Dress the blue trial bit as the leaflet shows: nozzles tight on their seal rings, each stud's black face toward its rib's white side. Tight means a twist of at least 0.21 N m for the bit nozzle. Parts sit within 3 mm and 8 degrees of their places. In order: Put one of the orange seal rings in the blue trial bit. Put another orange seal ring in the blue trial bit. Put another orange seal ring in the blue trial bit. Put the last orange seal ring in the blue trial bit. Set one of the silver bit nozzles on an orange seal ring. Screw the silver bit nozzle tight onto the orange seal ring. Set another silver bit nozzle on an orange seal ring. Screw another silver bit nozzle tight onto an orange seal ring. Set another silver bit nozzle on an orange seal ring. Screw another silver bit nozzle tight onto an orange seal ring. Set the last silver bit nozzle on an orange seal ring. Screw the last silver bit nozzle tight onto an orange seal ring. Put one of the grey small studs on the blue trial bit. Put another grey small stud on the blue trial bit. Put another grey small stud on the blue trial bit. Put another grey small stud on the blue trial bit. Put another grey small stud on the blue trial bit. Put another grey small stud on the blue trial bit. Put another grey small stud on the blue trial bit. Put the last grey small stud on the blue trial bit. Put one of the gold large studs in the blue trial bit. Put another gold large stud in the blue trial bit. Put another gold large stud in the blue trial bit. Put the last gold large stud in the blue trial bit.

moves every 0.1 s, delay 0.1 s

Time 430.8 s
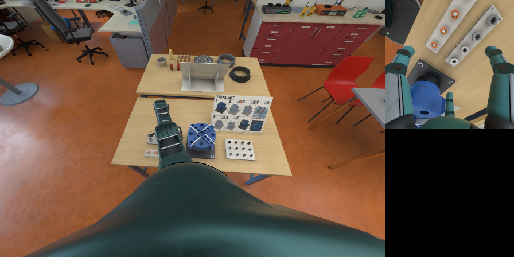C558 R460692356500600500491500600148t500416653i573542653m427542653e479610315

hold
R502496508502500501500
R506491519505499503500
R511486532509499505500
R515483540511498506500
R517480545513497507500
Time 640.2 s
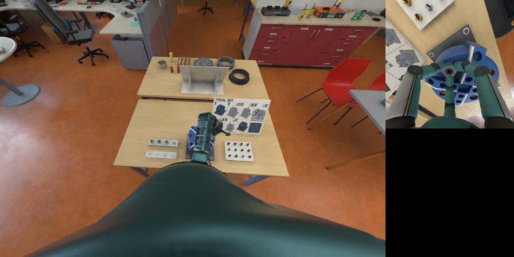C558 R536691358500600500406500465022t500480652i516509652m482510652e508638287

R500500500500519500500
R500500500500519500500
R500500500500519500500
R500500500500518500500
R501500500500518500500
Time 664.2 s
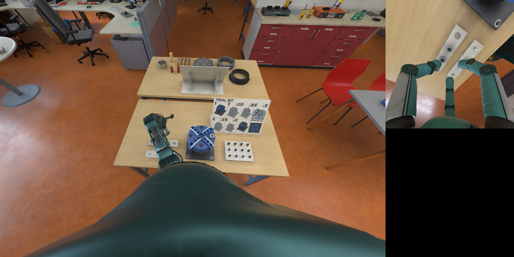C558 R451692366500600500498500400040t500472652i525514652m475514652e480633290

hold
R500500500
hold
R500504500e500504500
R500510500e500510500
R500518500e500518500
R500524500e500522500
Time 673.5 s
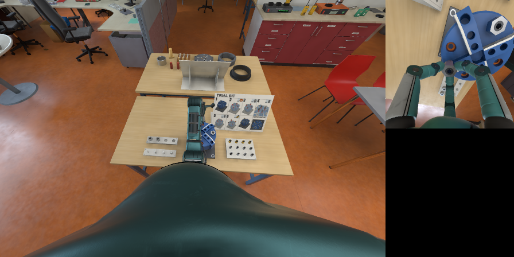C558 R514671376499600500471500404022t500479652i517510652m484509652e505632296

R511509501i482493491m515493492
R506509500500501500500i482493491m515493492
R503507500500501500500i482493491m515493492
R502504501i482493491m515493492
Ri482493491m515493492
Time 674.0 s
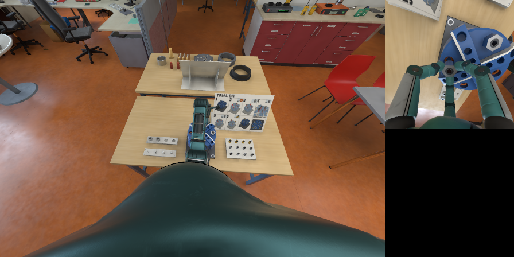C558 R519676377500600500469500405022t500479652i517510652m484509652e507632296

Rt500514494i482493491m515493493
Ri481493491m515493493
Ri481493491m515493493
Ri481493491m515493492
Ri481493491m515493492
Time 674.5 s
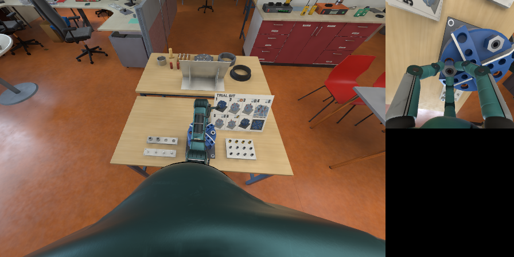C558 R519676377500600500469500405022t500480652i517510652m484509652e506632296

Ri481493491m515493492
Ri481493491m515493493
Ri481493491m515493493
Ri481493490m515493492
R500501500i481493491m515493492
R500502500i481494490m515493492
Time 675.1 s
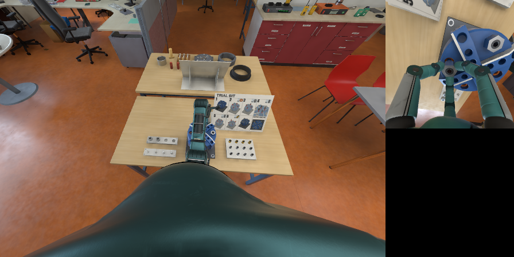C558 R519676377500600500469500405022t500480652i517510652m484509652e506632296

R500503500i481494491m515493493
R500504501i481494491m515493493
R500504501i481494491m515493493
R500503501i481494491m515493492
R500503500i481494491m515493492
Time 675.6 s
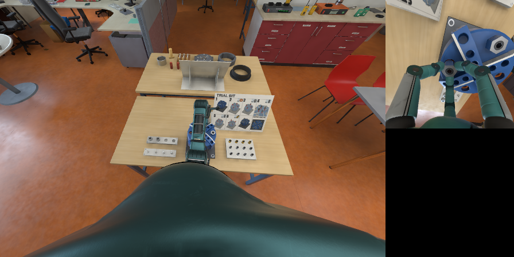C558 R519678377500600500469500405022t500480652i517510652m484509652e506632296

R501503500i481494491m515493492
R501503500i481494491m515493493
Ri481494491m515493493
R500501501i481494491m515493492
Ri481494491m515493492
R500501500i481494491m515493492
Ri481494491m515493492
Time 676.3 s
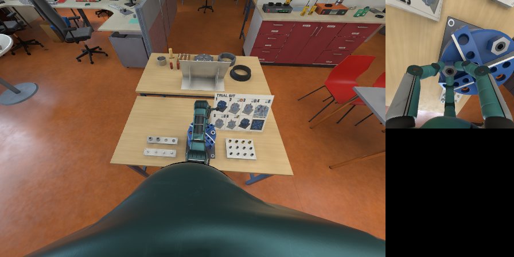C558 R519679377500600500469500405022t500480652i517510652m484509652e507633296

Ri481494491m515493492
Ri481494491m515493492
Ri481494491m515493492
Ri481494491m516493492
Ri481494491m516493492
Ri481494491m516493492
Ri481495491m516493492
Ri481495491m516493492
R500501501500503500500i481495491m516493492
R500501501500507500500i481495491m516493492
R500501501500513500500i480495491m515493492
R500501501500517500500t499513494i480495491m516493492
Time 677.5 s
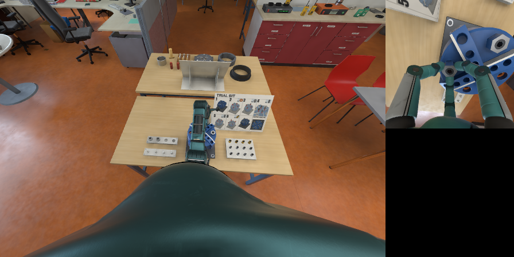C558 R519679377500600500460500408022t500480652i517510652m484509652e506632297

R500501501500519500500i480495491m516493492
R500501500500520500500i480495491m516493492
R499502500500520500500i480495491m516493492
R499502500500520500500i481495491m516493492
R499501500500520500500i480495491m516493492
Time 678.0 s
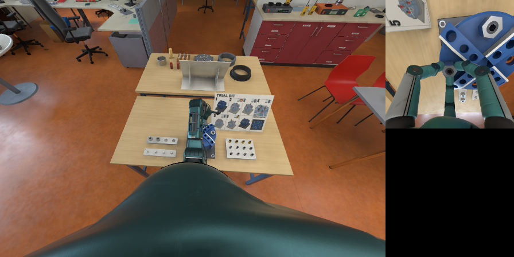C558 R519679377500600500432500427022t500480652i517510652m484509652e504631299

R500501500500520500500i481495491m516493492
R500502500499520500500i481495491m516493492
R499501500499520500500i480495491m516493492
R499501500500520500500i480495491m516493492
R499501500500520500500i481495491m516493492
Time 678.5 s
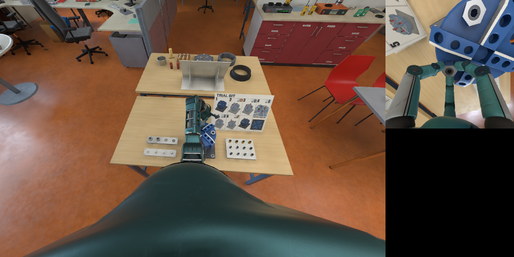C558 R519679377500600500411500455022t500480652i517510652m484509652e502627303

R500501499500520500500i481495491m516493492
R500501499499519500500i481495491m516493492
R500501499499519500500i481495491m515494493
R500501499499520500500t499513494i481496491m515494492
R500501499500520500500t499513494i481496491m515494492
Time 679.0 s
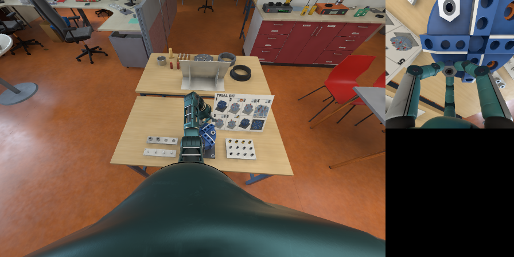C558 R519679377500600500401500488022t500480652i517510652m484509652e501622309

R500501499500520500500t499513494i481496491m516493492
R500501499500520500500t499513494i481496491m516493492
R500501500499519500500t499513494i481496491m516493492
R500501499499519501500t499513494i481496491m516493492
R500501499500520501500t499513494i481496491m516493492
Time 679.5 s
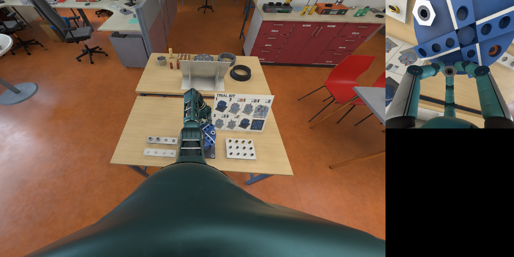C558 R519679378500600500403500523022t500480652i517510652m484509652e502615316

R499502500500520500500t499513494i481496491m515494493
R499502500500519500500t499513494i481496491m515494493
R499501499500517500500t499513494i481496491m516493492
R499501499500514501500t499513494i481496491m516493492
R499501499499510501500t499513494i481496491m515494493
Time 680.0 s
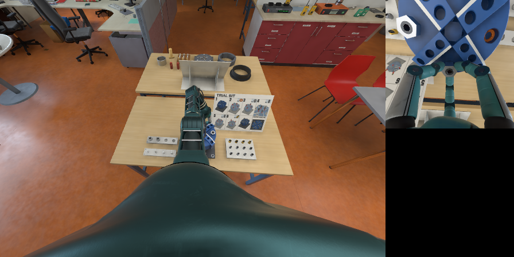C558 R519679377500600501414500552022t500480652i517510652m484509652e502606322

R499501499499507501500t499513494i481496492m515494493
Rt499513494i481497491m515494492
R499501499500501500500t499513494i481497492m515494493
Rt499513494i481497491m516493492
Rt499512494i481497491m516493492
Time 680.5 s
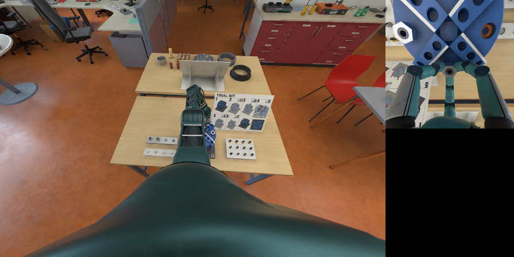C558 R519679377500600500418500557022t500480652i517510652m484509652e503601324

Rt499511495i485495493m514494494
R499500499t500505498i493499498m506498498
R499499499t500499500i501500500m499500500
R499497500500497501500
R499495500500494501500t500499500i501501500m499501500
R500494500500489500500t500498500i502501500m499501500
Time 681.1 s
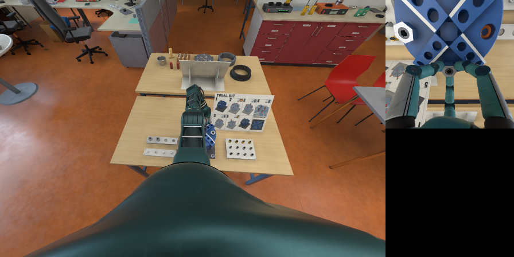C558 R519678377500600500416500554027t500477652i518510652m481511653e503604323

R500496501500484500500t500496500i504503500m496502499
R500499501500480500500t500495500i505503500m495503499
R500500501501479500500t500497500
R500500500500480500500
R500500500500480500500m499501501
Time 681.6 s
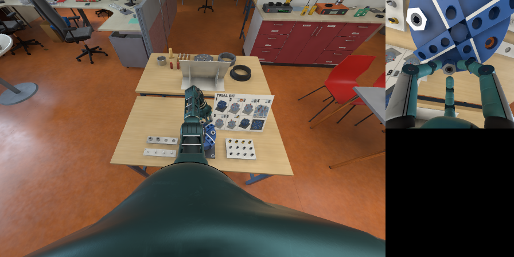C558 R519677377500600500403500525038t500473652i523513652m476514652e502614316

R500499500500480500500
R500500499501480500500
R500499500501480500500i501500500
R500500500500480500500
R500500501500480500500
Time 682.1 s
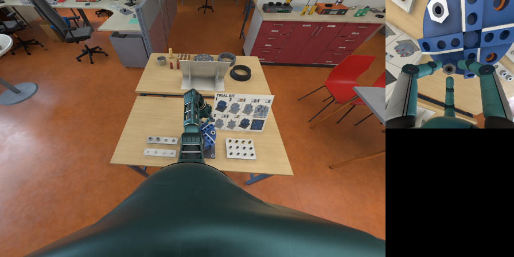C558 R519677378500600500401500489039t500473652i524514653m476514653e501621310

R500501500500479500500
R500500500501479500500
R500500499501480500500
R500500500500480500500
R500501500500480500500
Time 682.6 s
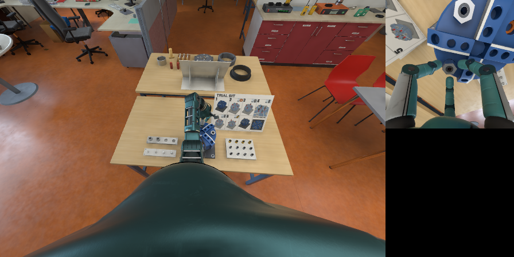C558 R519677377500600500409500458039t500473652i524514653m476514653e502626305

R500501500500480500500
R500501500500480500500
R500500500500480500500
R500500500501480500500
R500499500501480500500
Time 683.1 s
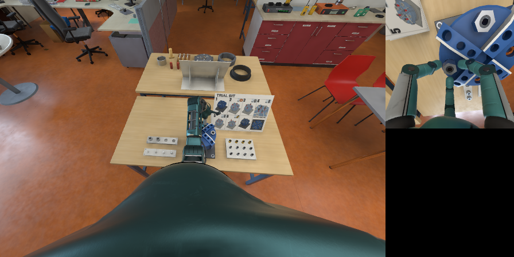C558 R519677378500600500433500426039t500473652i524514653m476514653e504630299

R500499499500480500500
R501500500500480501500
R501502500500480501500
R500503501500483500500
R500503501500488500500
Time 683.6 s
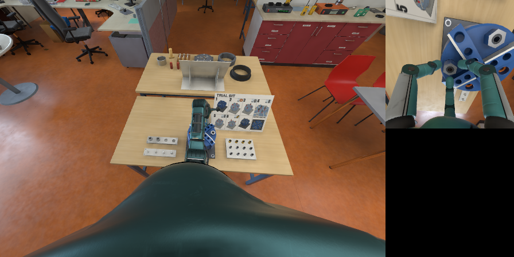C558 R519678377500600500460500408039t500473652i524514653m476514653e506632297

R500503500500492500500
R500502499500495500500
hold
R500500500
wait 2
Rt500504500i496498500m505497500
hold
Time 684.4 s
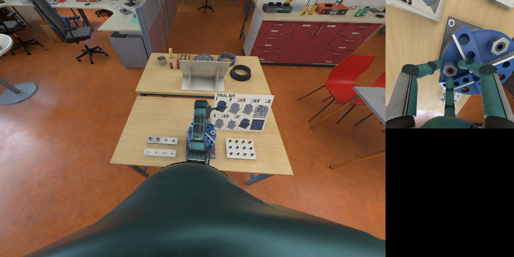C558 R519679377500600500470500405039t500473652i524514653m476514653e506632296

Rt500504500i496497500m505497500
Rt500504500i495497500m505497500
Rt500504500m505497500
Rt500504500i500500499m503498499
R500500500500501500500t500503499i494496497m507496497
